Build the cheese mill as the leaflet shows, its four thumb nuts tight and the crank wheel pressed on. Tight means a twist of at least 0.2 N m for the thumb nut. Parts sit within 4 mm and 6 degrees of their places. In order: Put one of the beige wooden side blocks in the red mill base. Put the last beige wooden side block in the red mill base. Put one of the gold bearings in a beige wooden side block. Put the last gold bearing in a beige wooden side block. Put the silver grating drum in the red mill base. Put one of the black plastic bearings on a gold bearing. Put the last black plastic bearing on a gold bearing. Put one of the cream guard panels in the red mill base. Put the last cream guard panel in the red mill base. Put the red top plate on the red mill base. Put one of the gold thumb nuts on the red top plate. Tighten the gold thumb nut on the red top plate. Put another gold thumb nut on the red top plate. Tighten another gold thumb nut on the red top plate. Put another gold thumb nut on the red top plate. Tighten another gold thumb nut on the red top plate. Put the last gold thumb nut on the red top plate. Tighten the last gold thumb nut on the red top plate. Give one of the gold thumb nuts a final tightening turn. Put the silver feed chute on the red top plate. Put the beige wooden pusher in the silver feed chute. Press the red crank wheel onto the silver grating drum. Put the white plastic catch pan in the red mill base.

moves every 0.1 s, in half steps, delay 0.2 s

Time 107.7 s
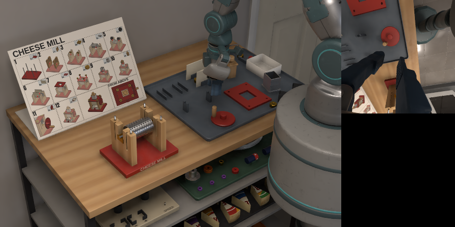C536 R544754628499600500509500400034e569600606

R590506550502518498500
R591508549500520498500
R591512552500520498500
R591514553502520500500
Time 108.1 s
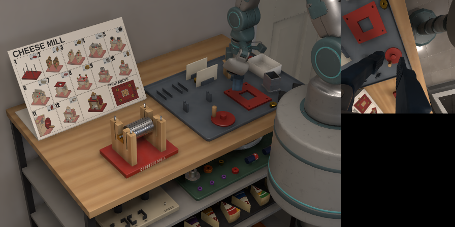C536 R563756638500600499494499400034e579601615

R590510554502520500500
R589508551502520498500
R588506550502518498500
R586510549502518498500
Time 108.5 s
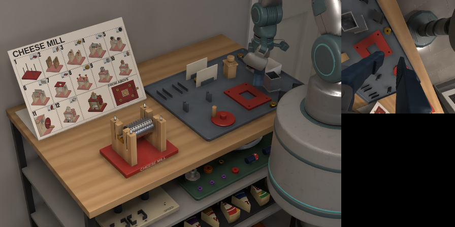C536 R581759649499600499480499402034e591603624

R584516550501516498500
R578530551501510498500
R569542546
R541548529
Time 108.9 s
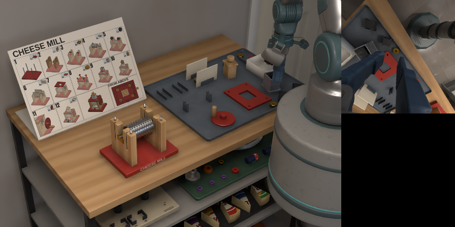C536 R598763660500600500469500405034e603607633

R514544510
R500526500
hold
R499498498
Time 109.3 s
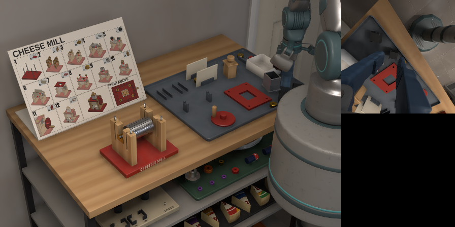C536 R604772664500600500469500405034e606615640

hold
hold
hold
R497498497
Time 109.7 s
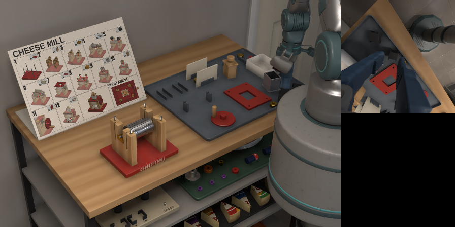C536 R604772664500600500469500405034e606615640

hold
R497498497
hold
hold
hold
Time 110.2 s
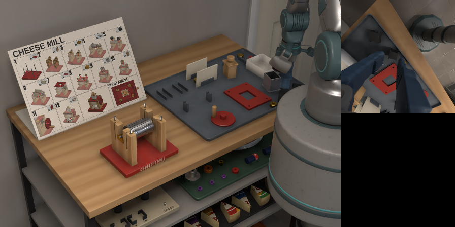C536 R603772664500600500469500405034e606615640

hold
Re501502496
R499496498e501504491
Re501504485
Re502506480
Re503510476
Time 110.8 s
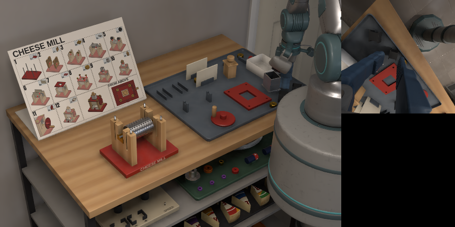C536 R603772664500600500469500405034e606615639

Re503510472
Re503512470
Re503512470
Re503514470
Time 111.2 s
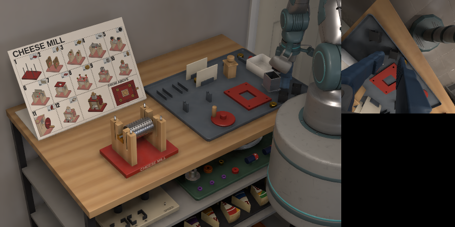C536 R603772664500600500469500405034e607617633

Re503516470
Re503516470
Re503516472
Re503514476
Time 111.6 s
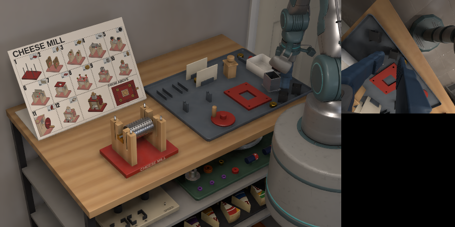C536 R603772664500600500469500405034e607620626

R499500496e501514483
hold
Re501508496
hold
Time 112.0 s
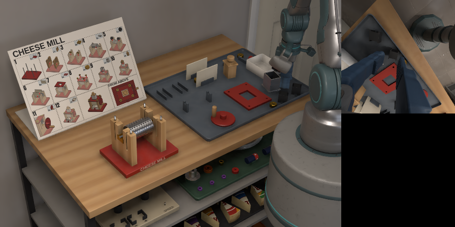C536 R603772664500600500469500405034e608622622

hold
hold
hold
R501504497
R501512497500498500500
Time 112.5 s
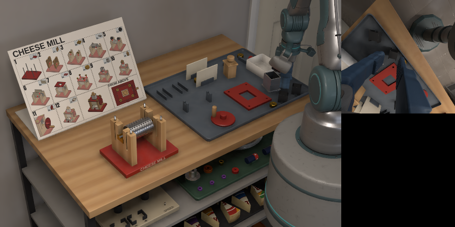C536 R603772664500600500469500405034e608622621

R499522496
R499528496500498500500
R499532496
R497532499
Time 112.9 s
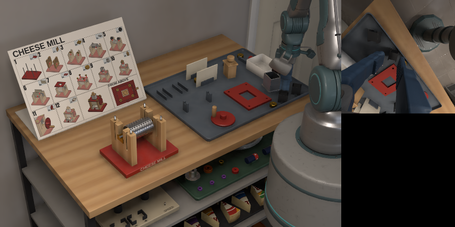C536 R603775664500600500470500405034e608625625

R497530499
R499528498
R502522499
R502514501
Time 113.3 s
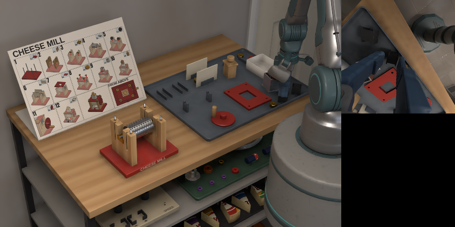C536 R603782664500600500471500404034e607630630

R502506501
hold
R499498498
R499496498500500500494
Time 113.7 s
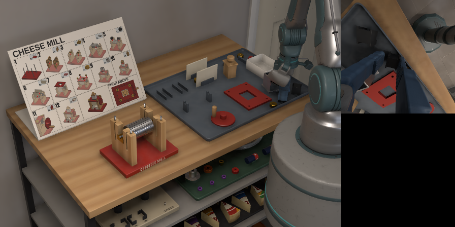C536 R604785664500600500471500404034e607631632

hold
hold
hold
R499498496500500500472
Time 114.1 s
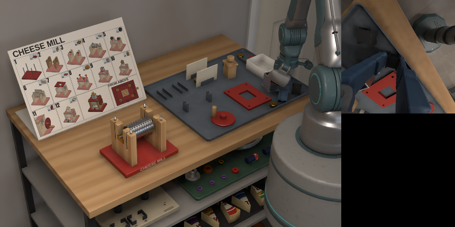C536 R604785665500600500471500404028e607631632

hold
hold
hold
hold
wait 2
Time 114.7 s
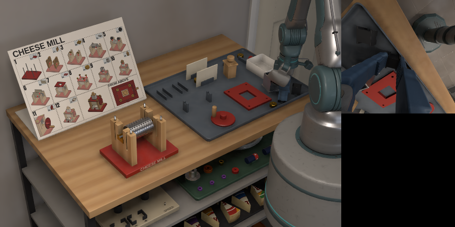C536 R603785664500600500471500404026e607631632

hold
R499478498
R499456496
R494430494
R483418486
R464426478500504500500
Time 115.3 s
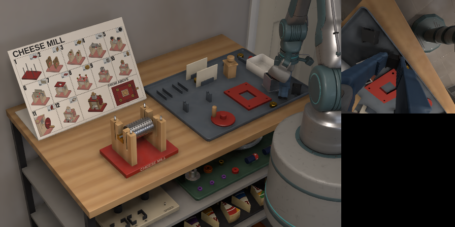C536 R603778664500600500470500404026e607626626

R446446468500508500500
R432464463500512500500
R423474459498514501500
R417480453499516503500
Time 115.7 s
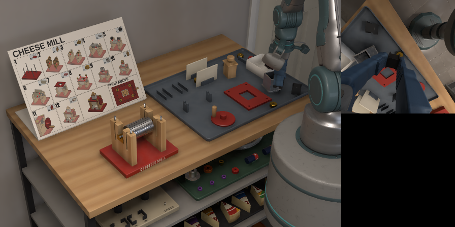C536 R593766659501600500466501406026e603618613

R416482451499516503500
R416480451501516502500
R414478452501516502500
R414480453499516503500
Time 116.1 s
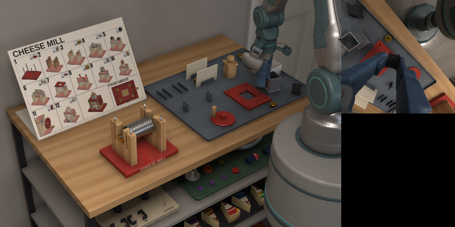C536 R576762649501600500455501411026e595615605

R417484456498516501500
R418482457498516501500
R417478457499516503500
R418478455499516503500
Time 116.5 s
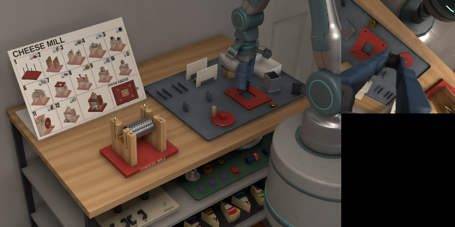C536 R559758640502600501445501416026e589614598

R419480456499516503500
R418480456498516501500
R417480455497516502500
R419480455498516504500
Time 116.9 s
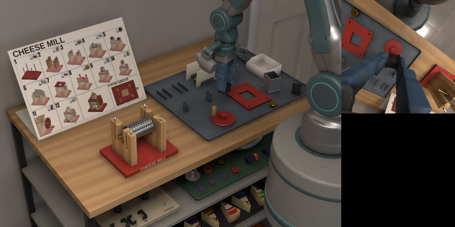C536 R542754631501600501436501423026e583614592

R421482458500516503500
R419482458499514501500
R418482457499514501500
R417480456499516501500
